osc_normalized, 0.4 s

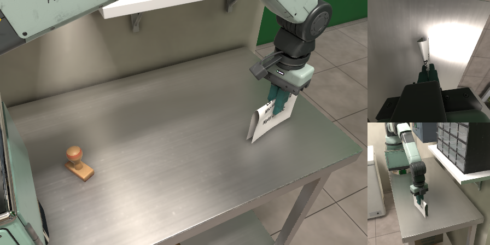R 629 24 81, 0 0 -100, 30 -95 0, 6. Camera 182 -374 572, 33 63 -71, 90 -44 3

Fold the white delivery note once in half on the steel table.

[0.000, 0.000, 0.000, 0.000, 0.000, 0.000, 0.86]
